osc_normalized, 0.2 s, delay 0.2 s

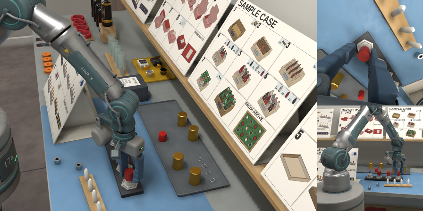R 591 -120 61, -1 1 -100, -86 51 1, 38. Base. Camera 713 -993 881, -2 84 -54, 100 4 2

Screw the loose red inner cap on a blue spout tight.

[0.000, 0.000, 0.000, 0.001, 0.002, -0.006, 1.00, 0.000, 0.000, 0.000]
